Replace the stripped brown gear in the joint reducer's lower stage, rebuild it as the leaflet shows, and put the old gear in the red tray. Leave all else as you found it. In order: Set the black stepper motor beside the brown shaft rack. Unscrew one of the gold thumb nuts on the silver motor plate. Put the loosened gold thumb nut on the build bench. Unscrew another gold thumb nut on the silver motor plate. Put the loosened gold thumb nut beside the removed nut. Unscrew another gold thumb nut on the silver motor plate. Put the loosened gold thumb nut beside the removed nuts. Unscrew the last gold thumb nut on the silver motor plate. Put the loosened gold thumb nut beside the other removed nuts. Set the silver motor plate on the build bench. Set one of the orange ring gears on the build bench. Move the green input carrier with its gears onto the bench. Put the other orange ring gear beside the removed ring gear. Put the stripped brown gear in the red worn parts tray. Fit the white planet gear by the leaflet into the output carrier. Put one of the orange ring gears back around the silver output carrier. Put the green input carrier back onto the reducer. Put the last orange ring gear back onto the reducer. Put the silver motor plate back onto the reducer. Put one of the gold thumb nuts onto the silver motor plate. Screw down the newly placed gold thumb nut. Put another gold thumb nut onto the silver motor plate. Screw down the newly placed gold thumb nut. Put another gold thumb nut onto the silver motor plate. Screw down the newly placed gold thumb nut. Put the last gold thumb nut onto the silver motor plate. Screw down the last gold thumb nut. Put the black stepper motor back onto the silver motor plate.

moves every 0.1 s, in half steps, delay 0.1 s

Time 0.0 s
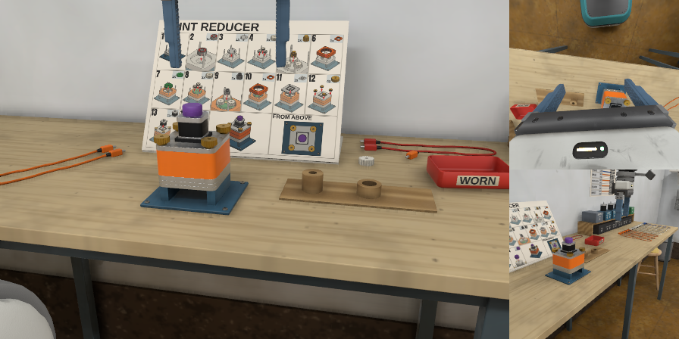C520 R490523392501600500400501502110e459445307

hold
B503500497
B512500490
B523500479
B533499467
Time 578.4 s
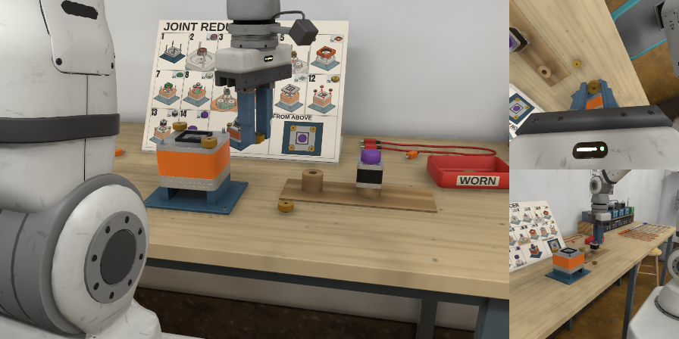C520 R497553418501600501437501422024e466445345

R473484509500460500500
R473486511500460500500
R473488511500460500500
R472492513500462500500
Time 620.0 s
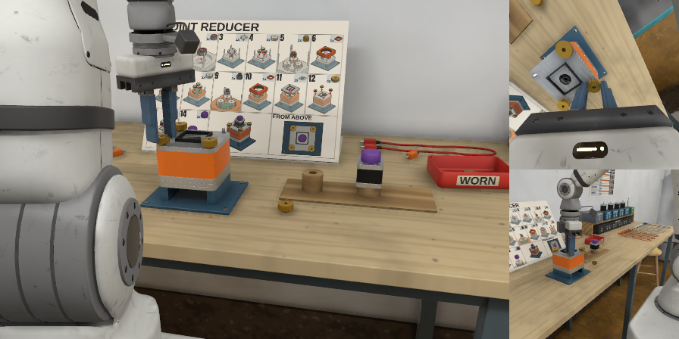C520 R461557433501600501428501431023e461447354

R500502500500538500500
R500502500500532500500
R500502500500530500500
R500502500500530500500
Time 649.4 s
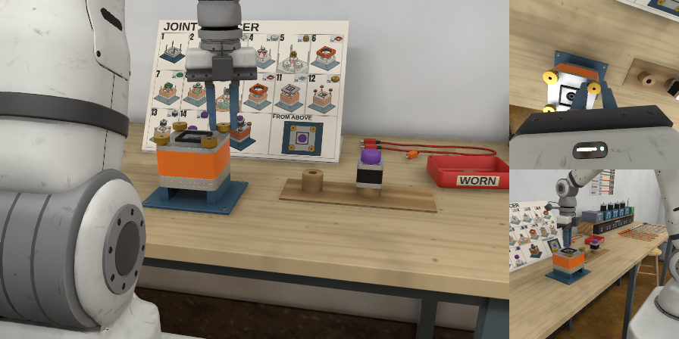C520 R485558447499600500599501510024e468452368

R500500500500500500500
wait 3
R500500500500500500514
R500500500500500500508
hold
hold
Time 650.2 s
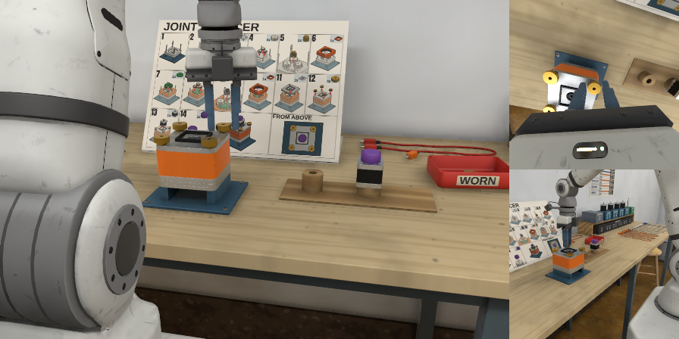C520 R485558447499600500599501510033e468452368

hold
hold
R502498498500488500500
R502498498500458498500
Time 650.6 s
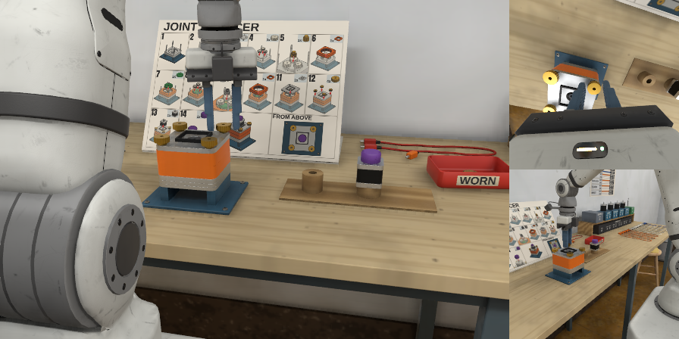C520 R485558448499600500599501510032e468452368

R502498500500426498500
R500500500500404500500
R500500500500394500500
R500500500500392500500
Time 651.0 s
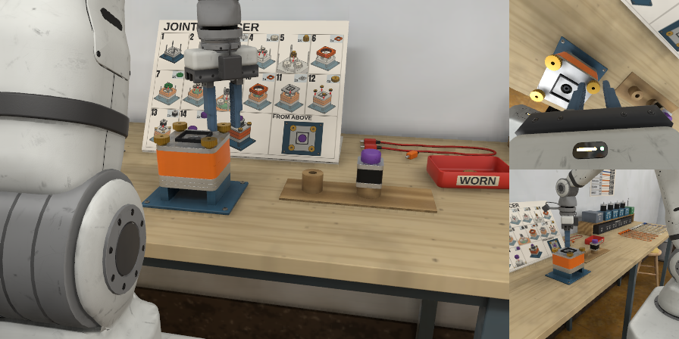C520 R486557448500600500585500553032e468452368

R500500500500390500500
R500500500500390500500
R500500500500390500500
R500498500500390500500
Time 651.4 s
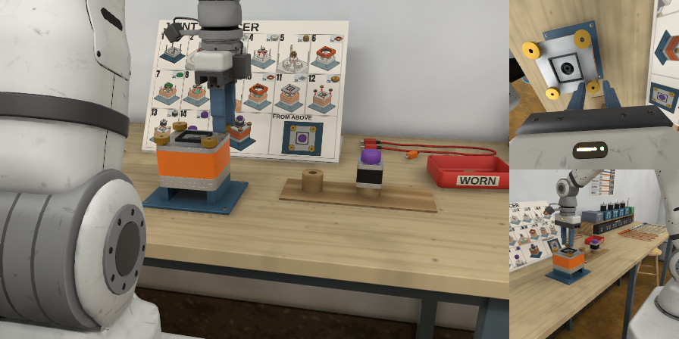C520 R485558448500600500524500597032e468452368

R500498500500390500500
R500498500500390500500
R500500498500390500500
R500500500500390500500
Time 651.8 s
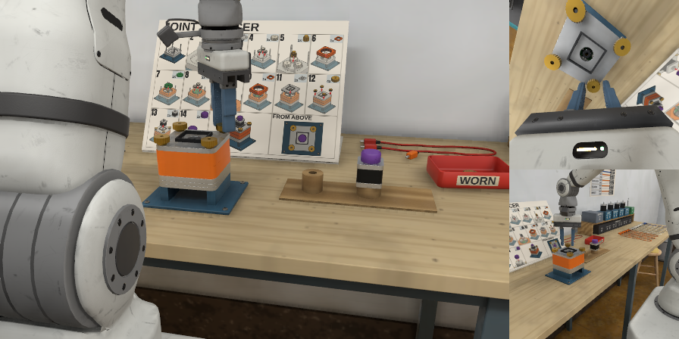C520 R485557448500600500449500586032e468452368

R500500500500390500500
R500498500500390500500
R500498500500390500500
R500500500500390498500
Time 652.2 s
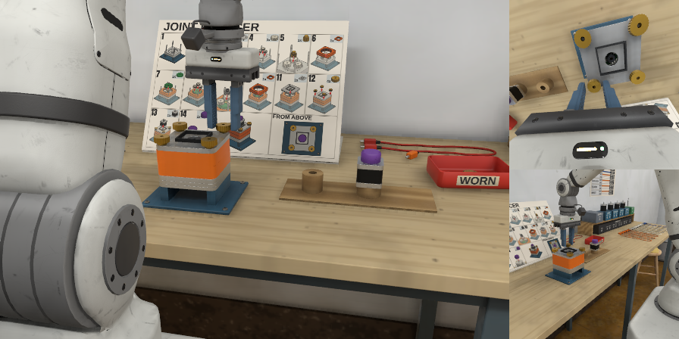C520 R485557448500600500403500526032e468452368

R500500500500390498500
R500500498500390500500
R500498498500390500500
R500500500500390500500
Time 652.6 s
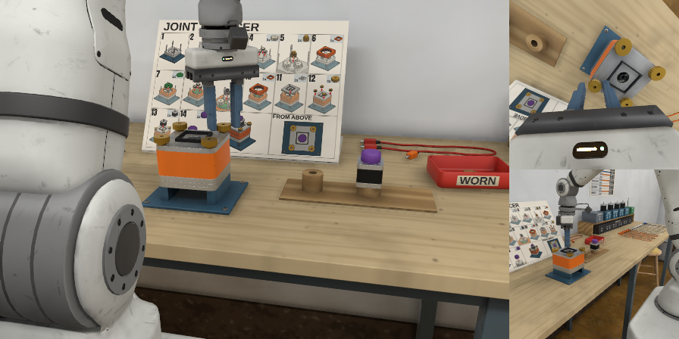C520 R485557448500600500413501450032e468452368

R500498500500390500500
R500500500500390500500
R502500500500390500500
R500500498500390500500
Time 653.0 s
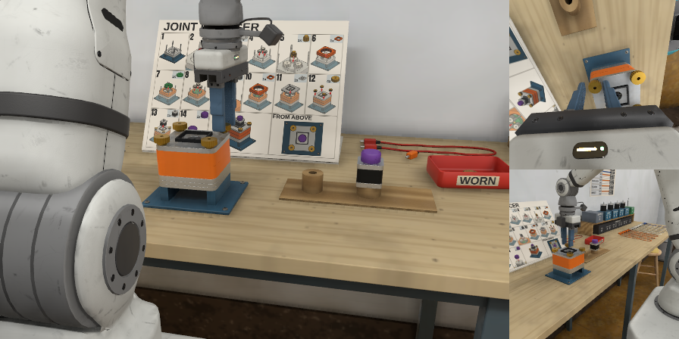C520 R485557447500600501473501404032e468452368

R500498500500390500500
R498498500500390500500
R498498500500394500500
R500500500500404500500
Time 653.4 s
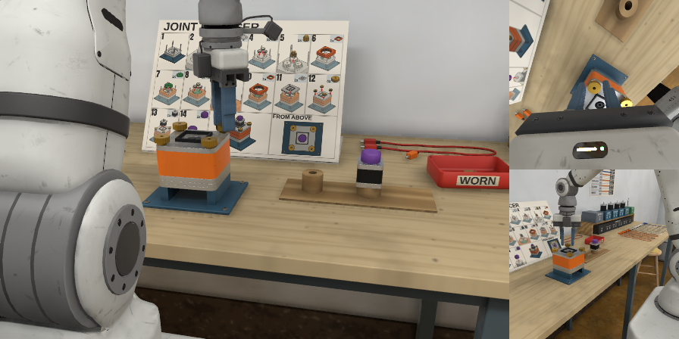C520 R485557447500600500548500412032e468452368

R500500500502426500500
R500500500502460500500
R500500500500486500500
hold
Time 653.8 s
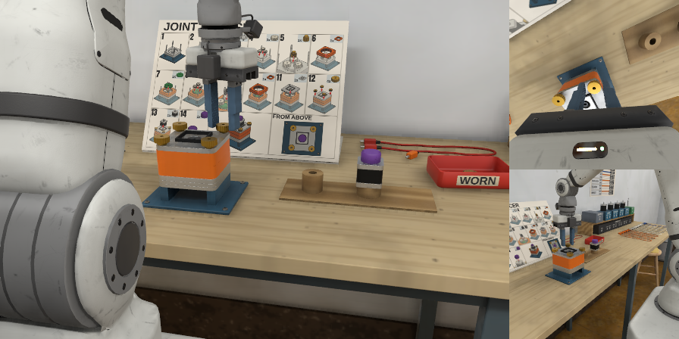C520 R485557447499600501586501448032e468452368

hold
hold
R500498500500500500495
hold
hold
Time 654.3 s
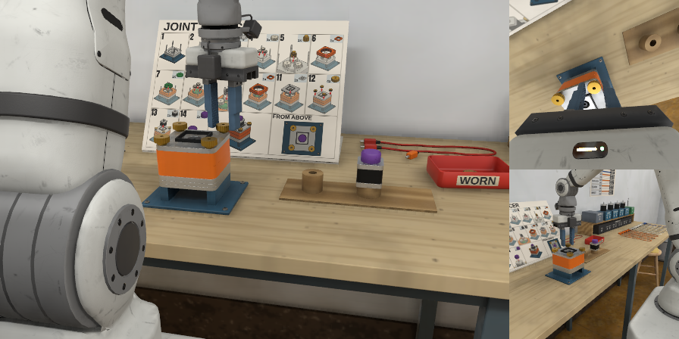C520 R485557447499600500586501449032e468452368

R500500498500500500495
hold
R500500498500500500495
hold
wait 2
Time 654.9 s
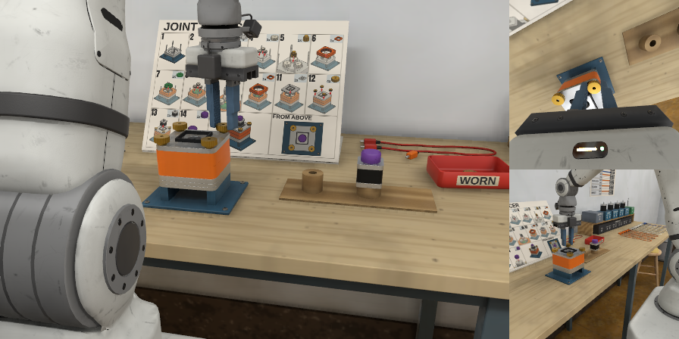C520 R485557447499600500586501449023e468452368

hold
R500500498500534500500
R500500498500568500500
R500500498500592500500
R500500498500602500500
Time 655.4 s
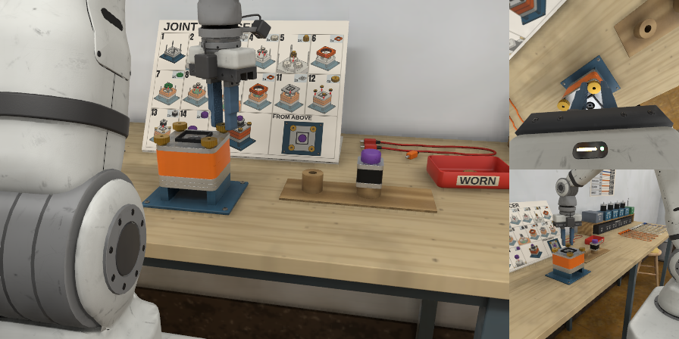C520 R485557447500600501567501426023e468452368

R500500500500608500500
R500500500500610500500
R500500500500610500500
R498500500500610500500
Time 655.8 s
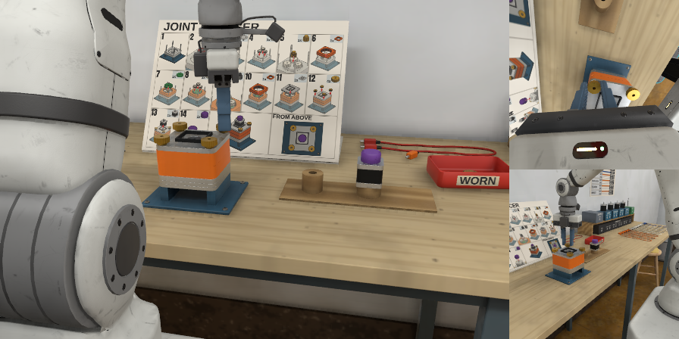C520 R485557447500600501497501400023e468452368

R500500502500610500500
R500500502500610500500
R500500502500610500500
R500500504500610500500
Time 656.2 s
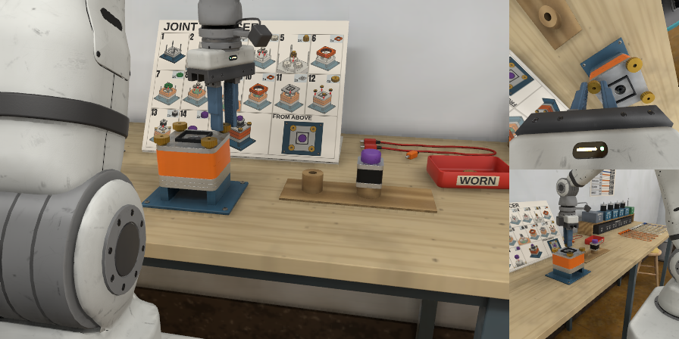C520 R485557447501600500428501430023e468452368

R500500504502612500500
R500500504502612500500
R501500506502610500500
R501500506500610500500
